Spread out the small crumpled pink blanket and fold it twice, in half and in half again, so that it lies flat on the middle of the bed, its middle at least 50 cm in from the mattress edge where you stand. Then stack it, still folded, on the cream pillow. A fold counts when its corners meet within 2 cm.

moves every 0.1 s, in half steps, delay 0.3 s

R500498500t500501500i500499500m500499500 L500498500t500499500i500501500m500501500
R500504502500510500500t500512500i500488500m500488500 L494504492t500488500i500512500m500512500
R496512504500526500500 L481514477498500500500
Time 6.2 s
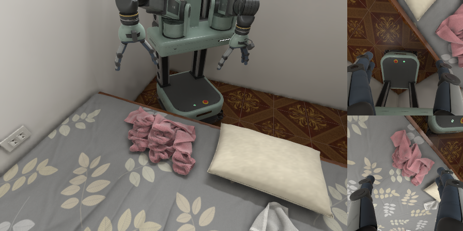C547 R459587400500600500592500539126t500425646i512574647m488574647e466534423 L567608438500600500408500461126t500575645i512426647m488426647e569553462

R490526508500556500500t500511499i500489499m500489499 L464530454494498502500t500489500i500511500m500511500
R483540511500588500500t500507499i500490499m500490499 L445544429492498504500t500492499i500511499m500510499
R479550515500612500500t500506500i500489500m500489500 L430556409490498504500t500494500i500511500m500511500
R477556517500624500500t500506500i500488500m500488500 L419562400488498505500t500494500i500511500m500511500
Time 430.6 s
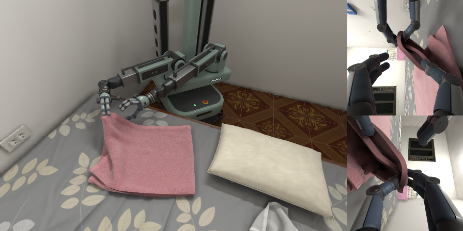C547 R411658399531500405510401503001t500488646i512506648m488506647e414657470 L432662405427506432504600504068t500543645i512458647m488458647e493658465

R494498500498500506500 L494502498514498499500
R494498502498500508500 L496502496512498499500
R494498502498500508500 L496502496512498499500
R494496500498500508500 L494504496512498499500
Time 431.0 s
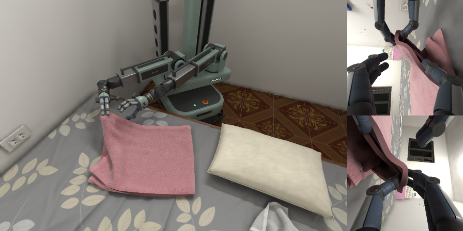C547 R410658399531500405515401505001t500489646i512506648m488506647e412657470 L430664404427512433504599513070t500544645i512457647m488457647e492656464

R492496500496500506500 L494504496512500499500
R492496500496500506500 L494504496512500499500
R494498502496500506500 L496504496512498499500
R494498502498500508500 L496504496512498499500
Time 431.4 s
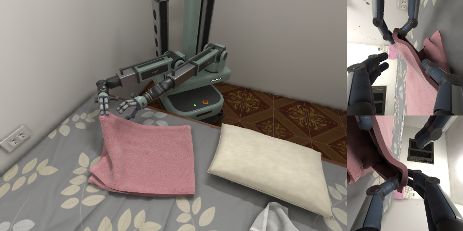C547 R409658399531500405519402506001t500489646i512506648m488506647e411657470 L429665404428517433504598520070t500544645i512457647m488457647e490654463

hold
hold
L500498498502500500500
hold
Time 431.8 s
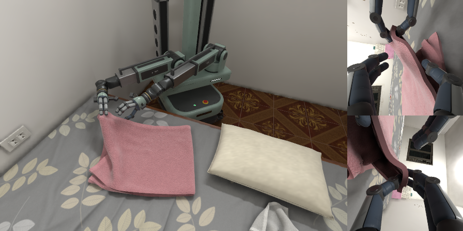C547 R408658399531500405523403507000t500489646i512506648m488506647e410657471 L428666403428521434504596526070t500544645i512457647m488457647e489653462

hold
hold
hold
L498506496502500502500t500499500i500501500m500501500
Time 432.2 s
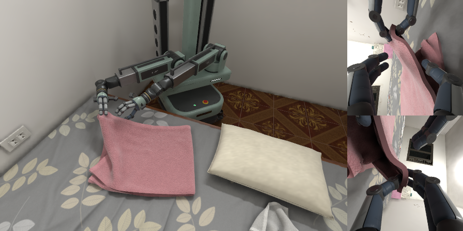C547 R408658399531500405523403507000t500489646i512506648m488506647e410657471 L428666403428522434505596527070t500544645i512457647m488457647e489652462

L496514492506498502500
L493520488508498500500t500495500i500503500m500503500
L493520488508498500500t500497500
L495514482506498502500t500494500i500505500m500505500
L497510476506498502500t500499500i500502500m500503500
L497504472504500504500t500495500i500503500m500503500
